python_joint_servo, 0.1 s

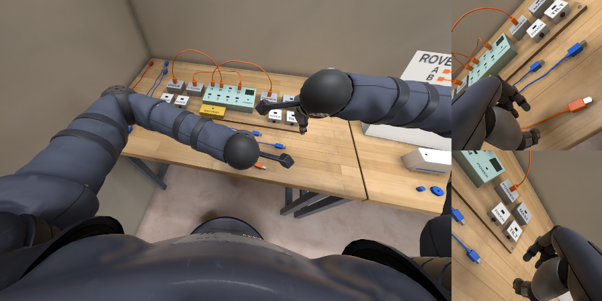R joints 88 45 -83 134 54 -111 77, 440 -195 934, -3 -34 -94, 100 -6 -1, 17, tips 15 25 125, 15 70 125, 6 43 74, -10 40 66, -22 39 60. L joints 76 13 -95 126 38 -104 99, 386 -29 830, 2 7 -100, -99 15 -1, 17, tips 15 -24 124, 15 -69 125, 6 -44 74, -10 -40 66, -22 -39 60. Torso joints 602. Base. Camera 118 6 1297, 51 4 -86, 8 -100 0
right.servo_j([1.537, 0.791, -1.450, 2.347, 0.948, -1.940, 1.338])
right.gripper.move(0.017)
right.move_thumb(0.015, 0.025, 0.125)
right.move_index(0.015, 0.070, 0.125)
right.move_middle(0.006, 0.043, 0.074)
right.move_ring(-0.010, 0.040, 0.066)
right.move_little(-0.022, 0.039, 0.060)
left.servo_j([1.325, 0.223, -1.659, 2.198, 0.659, -1.808, 1.720])
left.gripper.move(0.017)
left.move_thumb(0.015, -0.024, 0.124)
left.move_index(0.015, -0.069, 0.125)
left.move_middle(0.006, -0.044, 0.074)
left.move_ring(-0.010, -0.040, 0.066)
left.move_little(-0.022, -0.039, 0.060)
torso.move(0.602)
base.move(0.000, 0.000, 0.000)

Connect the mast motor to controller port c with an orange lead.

right.servo_j([1.586, 0.773, -1.578, 2.372, 0.941, -1.961, 1.402])
right.move_index(0.015, 0.069, 0.125)
right.move_little(-0.021, 0.039, 0.060)
left.servo_j([1.377, 0.368, -1.661, 2.290, 0.689, -1.795, 1.640])
left.move_ring(-0.010, -0.040, 0.065)
left.move_little(-0.021, -0.039, 0.060)
